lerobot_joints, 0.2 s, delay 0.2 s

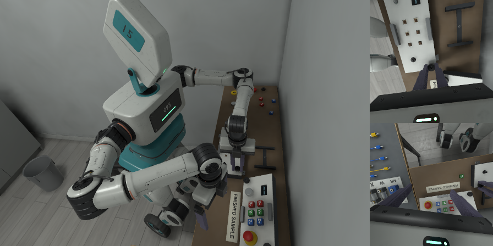R joints 119 45 -107 97 -70 91 -130, 467 -229 170, 0 0 -100, 0 100 0, 128. L joints 91 16 -89 92 -89 91 4, 445 19 62, 0 0 -100, 95 31 0, 22. Torso joints 247. Base. Camera 664 -516 868, -48 57 -67, 84 53 -16
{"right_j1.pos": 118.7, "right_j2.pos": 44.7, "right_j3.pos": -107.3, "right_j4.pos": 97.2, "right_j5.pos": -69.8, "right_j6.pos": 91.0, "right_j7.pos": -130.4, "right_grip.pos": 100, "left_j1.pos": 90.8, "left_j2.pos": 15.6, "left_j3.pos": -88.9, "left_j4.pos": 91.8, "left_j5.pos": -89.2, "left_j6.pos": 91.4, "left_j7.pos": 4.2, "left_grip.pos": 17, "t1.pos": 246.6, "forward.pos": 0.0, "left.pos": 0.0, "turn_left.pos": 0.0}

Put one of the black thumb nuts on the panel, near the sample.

{"right_j1.pos": 118.8, "right_j2.pos": 44.7, "right_j3.pos": -107.2, "right_j4.pos": 97.2, "right_j5.pos": -69.7, "right_j6.pos": 91.2, "right_j7.pos": -130.4, "right_grip.pos": 100, "left_j1.pos": 90.8, "left_j2.pos": 15.7, "left_j3.pos": -89.9, "left_j4.pos": 92.0, "left_j5.pos": -89.3, "left_j6.pos": 90.3, "left_j7.pos": 4.3, "left_grip.pos": 9, "t1.pos": 245.2, "forward.pos": 0.0, "left.pos": 0.0, "turn_left.pos": 0.0}
